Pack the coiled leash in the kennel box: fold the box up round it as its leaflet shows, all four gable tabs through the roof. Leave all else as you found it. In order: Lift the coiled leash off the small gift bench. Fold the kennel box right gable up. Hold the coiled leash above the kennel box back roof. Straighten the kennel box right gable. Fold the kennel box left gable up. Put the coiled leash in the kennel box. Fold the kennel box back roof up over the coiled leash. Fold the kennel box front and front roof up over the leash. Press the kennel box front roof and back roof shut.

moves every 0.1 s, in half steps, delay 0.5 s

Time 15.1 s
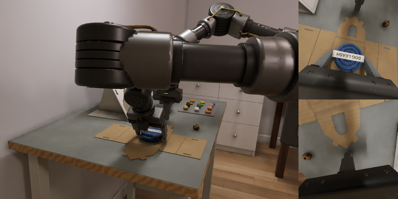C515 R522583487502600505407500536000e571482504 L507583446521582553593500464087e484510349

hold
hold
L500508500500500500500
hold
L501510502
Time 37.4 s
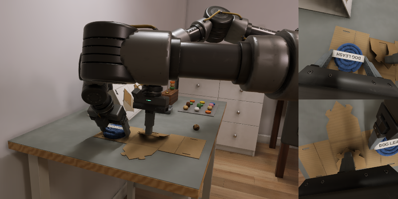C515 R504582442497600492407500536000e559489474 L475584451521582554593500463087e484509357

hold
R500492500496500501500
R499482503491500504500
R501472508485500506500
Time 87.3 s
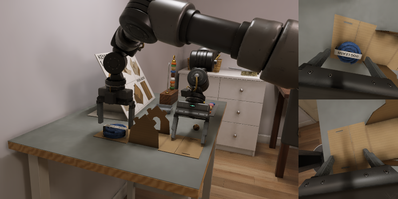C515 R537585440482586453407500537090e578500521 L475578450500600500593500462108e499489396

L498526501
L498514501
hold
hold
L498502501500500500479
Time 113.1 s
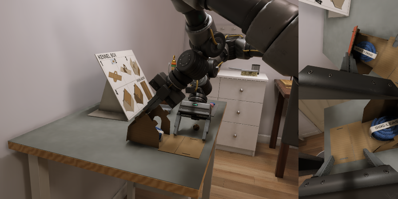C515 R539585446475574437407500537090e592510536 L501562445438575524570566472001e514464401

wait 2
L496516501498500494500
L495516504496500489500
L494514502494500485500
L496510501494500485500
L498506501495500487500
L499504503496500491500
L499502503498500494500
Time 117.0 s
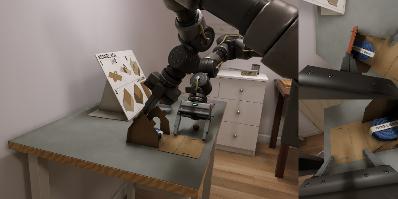C515 R539585446475574437407500537090e593510536 L500563445449583520577555469001e509465395

hold
L504504499499500498500
L504504500501500502500
L506506500501500504500
L506506500501500504500
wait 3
L504504499500500500500
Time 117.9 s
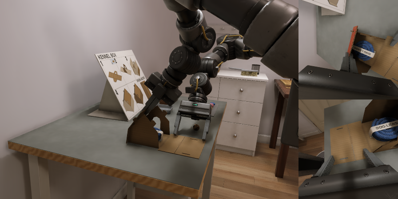C515 R539585446475574437407500537090e593510536 L500563445447582521576557470001e509465395

L506504498501500502500
L506506498501500504500
L504506500501500502500
L504506500500500500500
hold
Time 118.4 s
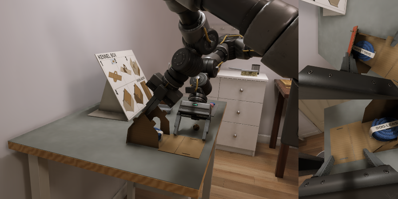C515 R539585446475574437407500537090e593510536 L500563445445581522575559470001e510465397

hold
hold
hold
hold
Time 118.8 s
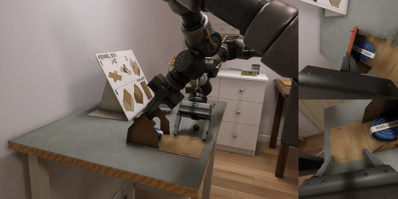C515 R539585446475574437407500537090e593510536 L501564445442578523572563471001e512465400

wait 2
L503502501500500500500
L501502502501500502500
L501502502501500504500
L499504503502500506500
L499504503502500506500
L497504503502500506500
L497504503502500506500
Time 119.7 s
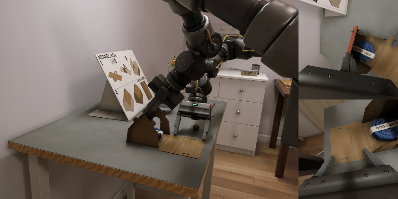C515 R539585446475574437407500537090e593510536 L501564445441577524571564472001e513466401

L496504501502500506500
hold
hold
L498504501501500502514
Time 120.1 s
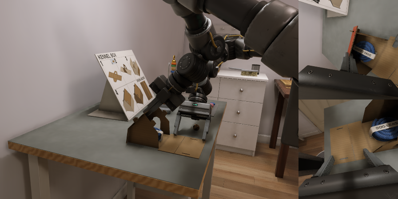C515 R539585446475574437407500537090e593510536 L501564445438574525569567472001e514466404

L498504501501500502513
hold
hold
hold
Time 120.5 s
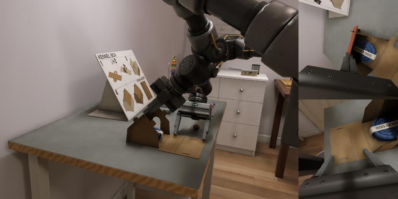C515 R539585446475574437407500537090e593510536 L501564445436573525567569473001e515467405

L498500501
hold
hold
hold
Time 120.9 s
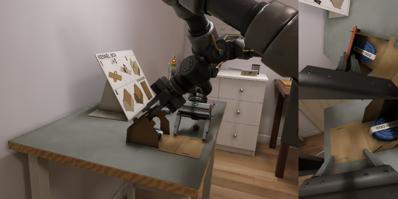C515 R539585446475574437407500537090e593510536 L501564445436572526567569473013e515467405

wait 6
L504494499e515484505
L509486496e528470506
L517480493e535462506
L519480493e531466503
L519478493e528468500
L516478492499500498500
L512480493499500487500
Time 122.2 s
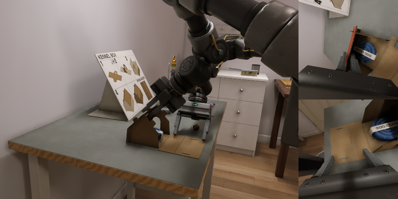C515 R539585446475574437407500537090e593510536 L501564445435572526567569473013e516466406

L505484496499502477497
L500486496501504470500
L497488493503506469500
R499512503 L496488491502506467500
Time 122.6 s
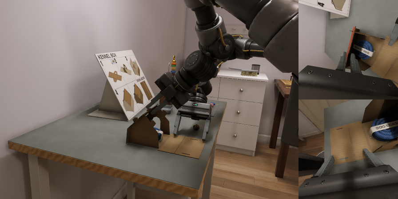C515 R539585446475574437407500537090e593510536 L505560443435572526567570473013e522459407

R498510501 L494488491502506467500
R500508500 L496490491501506465500
L498494490501506465497
R506506498502500499500 L499498492503506464500
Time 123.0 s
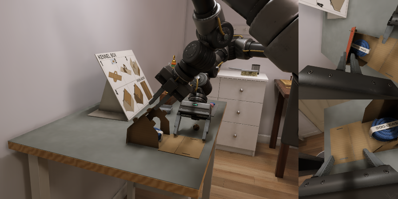C515 R539585446475574437407500537090e593510536 L506556442445579526574561472010e517455396

R509506496 L500500494504506466500
R515506494 L500502496504506466500
R519506493 L503502497505506468500e476528449
R522506491 L503504497505504468500
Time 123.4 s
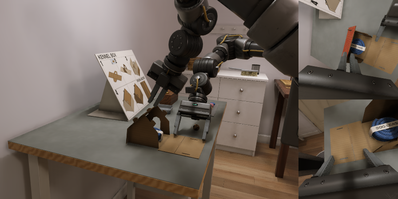C515 R539585446475574438407500537090e592509536 L506553440468590529586541469005e504458373

R522506491 L503504497505504468504
R522506491 L503506497505506468504
R520506492 L501506497505506470495
R520506492 L501506497504504473500
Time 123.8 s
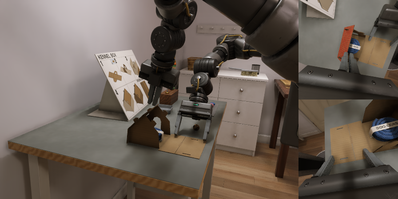C515 R540585446475574438407500537090e593509536 L506553439488594532591523467005e499462363

R519506493 L501506497504504473500
R517506493 L504508499503504475500
R513508495 L502508499504504477500
R509506496 L504510500504504477500
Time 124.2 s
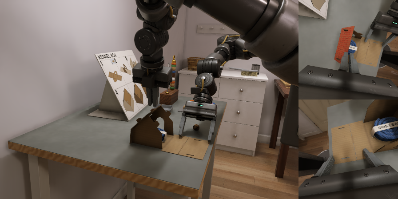C515 R544585444475574438407500538090e594510537 L506554438512593535593502463009e493471354

R507506497 L503510501503504480500
hold
L500502500500500496500
hold
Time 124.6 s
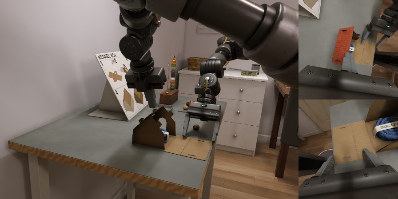C515 R547585443475574438407500538090e594510537 L507555438527589536591488461000e491475351

hold
R504504499
hold
hold
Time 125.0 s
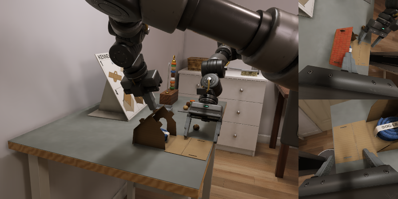C515 R548585443474574438407499538090e594510537 L507557438539584537588477458000e489481350

L502500499
hold
L502500499
hold
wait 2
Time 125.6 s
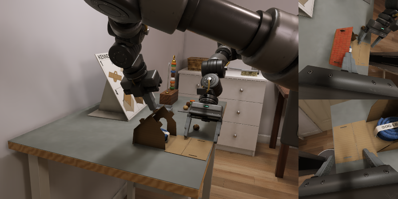C515 R548585443474574438407499538090e594510537 L507557438540584537588477459000e489481350

R504504499
R506504498
R509504496
R511504496
R511506496503500501500
R512508497504500505500
R512508497503500507500
R512508497502498506500
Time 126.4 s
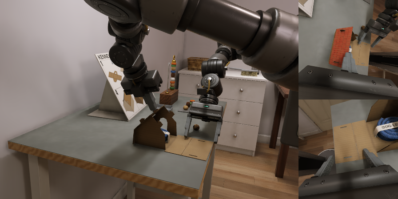C515 R548585443474574438407499538090e594510537 L507557438540584537588477459000e489481350

R509506496
R511506496502500499500
R511506496 L500500500
R511506496
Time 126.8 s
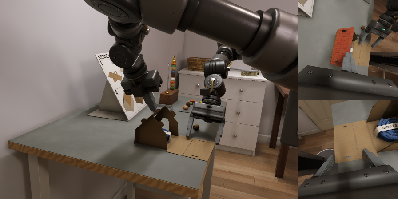C515 R550585442471574440407495538090e594511537 L507557438540584537588477459000e489481350

hold
R507504497
hold
hold
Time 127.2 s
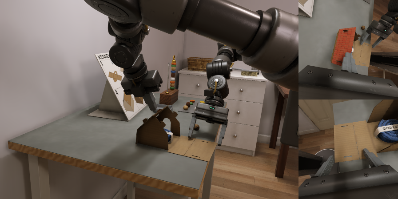C515 R552586441469574440408492537090e595512538 L507557438540584537588477459000e489481350

hold
R513490495502506493497e488478492 L497498499497494497514
R523476489503512490500e482460486 L497498497493488494508
R528464485504518488497e477444481 L494498496488484492500
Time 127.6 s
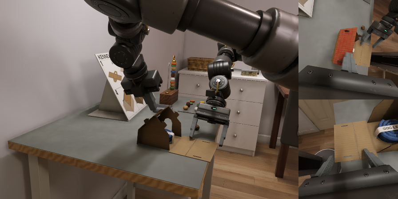C515 R553586441469574441408491538090e595513538 L507557438540584537588477459000e489481350

R526466483504520488495e473444474 L494500496488482492497
R520478486505522490500e469452469 L493502498486480493500
R515490488505524490496e465460465 L493500498486480491500
R512500491503524490500e466468464 L494500496486478491500
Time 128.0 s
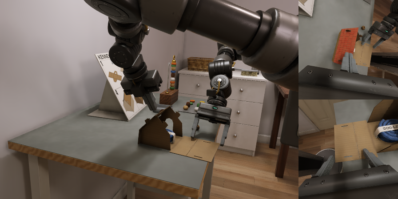C515 R554585440469575442409493540087e595511537 L507557438540584537589475461007e489481350

R510502492503526490495e465468460 L494500496486478491509
R510502492503528490500 L494500496485476489500
R511502489505528490495 L494500496483476490505
R509502490505530490500e452446428 L496500495482474488500
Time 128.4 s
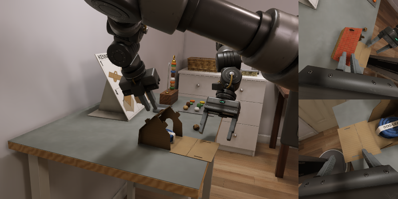C515 R559579437467579448415499552078e589501532 L506557437540585535591468475011e489481350

R510502487504530488495e451402392 L496500495483474490506
R511502485504530488500e457340326 L499500496482474488500
R509502490504530488495e475316256 L498500494482474488505
R505500496505530490500e495358257 L500500494482474488500
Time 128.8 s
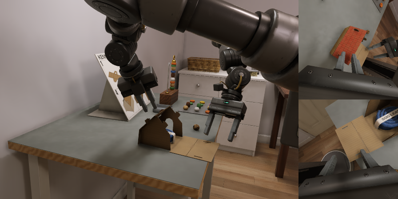C515 R561579436464582456426503567068e582495525 L505557436541585532591459493025e489481352

R500498500503522492500e505428343 L499500496483474490500
L500500500489484494500
R500502504
hold
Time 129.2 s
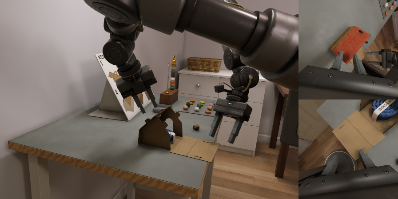C515 R563580433463586465441507580058e573476503 L504557436542586529587452514036e489481353

L499500498500500500500
hold
hold
hold
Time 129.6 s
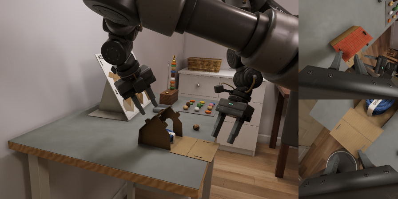C515 R563580433462588472452508587058e572457470 L504557435544586527581449531036e489482354

R501500502 L501500502
hold
hold
R481494512500500500496e508500536 L502500499497496497503
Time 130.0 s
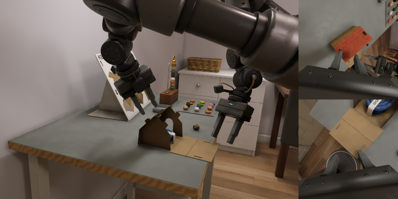C515 R563580433463588471452508587058e572458471 L503557435544586527581449531036e489482354

R461490520500500500491e513504572 L500500500494490496505
R451488524e515508582 L501500502491488495500
R457492517500504500494e509510561 L501500502491486495503
R473494508500512496500e503504525 L502498499491486493500
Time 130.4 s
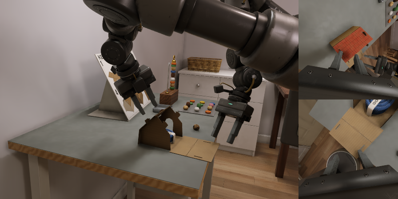C515 R563580433463588471452508587058e572458471 L503557435544586527581449531036e489482354

R487498501503520490497e499500496 L501498497489484494504
R494500496504524488500e496498480 L501498497488484492500
R497502497503526486497e496500478 L502500499488482492503
R499502496503530486500e494500479 L502500499488482492500
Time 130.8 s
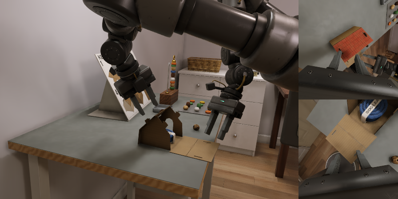C515 R555578437462588471452508588047e575459484 L504557435545586526576449539044e489482355

R499502496503530486496e493502481 L502500499488482492504
R502502495503530486500e491506482 L502500499488482492500
R504502494504530483497e490508487 L502500499488482492504
R506502493504530483500e489512487 L502500499486482493500
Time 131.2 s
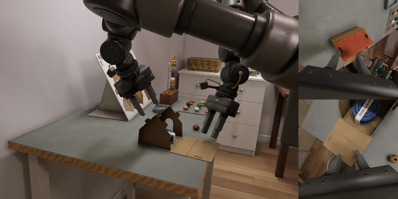C515 R553578437466591478467510594041e574459482 L504557435546585524568448551051e489483356

R507502491505530485497e487516490 L502500499488482492503
R509502490503530486500e487518490 L503500501488482492500
R514504486503530486496e486520491 L502502499488484492500
R514504486503528486500e487516484 L502502499491486493500
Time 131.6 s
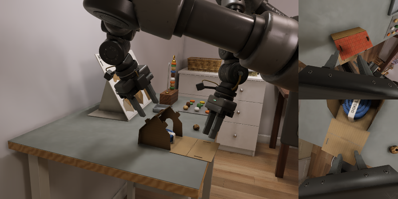C515 R553579436470594486485510598034e573459480 L504557435548585523560449562059e488484356

R518506484503528486500e487518484 L502506499493488494500
R519504484503526486500 L501518497
R521504481503526486495 L501530497497498499503
R521504481504524488500 L501534497
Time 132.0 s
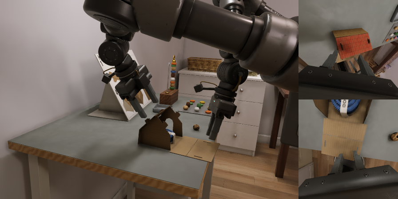C515 R555579434478597493507509599027e571462478 L504557434550584522548452573062e488485357

R522506480502522488500e488516481 L502532499e497512503
R522504480503520490500e489518487 L502524499
R521506481501518491500 L503516501501500502503
R515514488502512493500e485528495 L501512502
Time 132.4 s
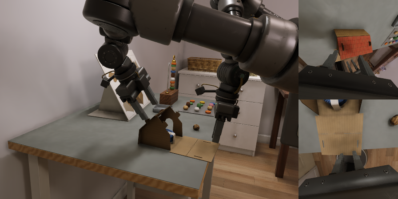C515 R558580431488599499528505596022e568465474 L504560434551583522542454578062e487488358

R507524495501504497497e480544508 L500508500
R503532501500500500497e477552513 L500508500
R501532502500500500497e481548507 L501508502
R500526500e486538508 L501506502
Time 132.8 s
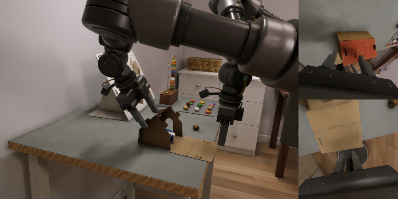C515 R562581427494600501540501592022e566468471 L505565434551583521542454578065e487489358

R501520497e489532504 L500504500
R500510500e494520507
Re497508503
hold
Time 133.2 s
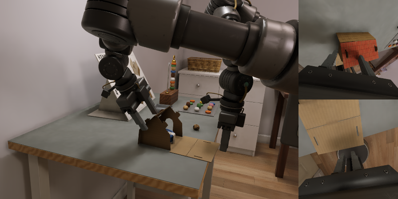C515 R563586426497600502543500590019e563475471 L505567434550584522542454578065e487491358

L502502499
hold
R498500501
R496500501 L500504500
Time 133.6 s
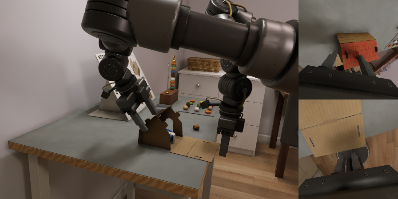C515 R563589426497600502544500590019e561482473 L505567434551583522542454578065e487491358

R493498503 L500506500
R493498505
R493498505 L502506499
R493500505 L502506499
hold
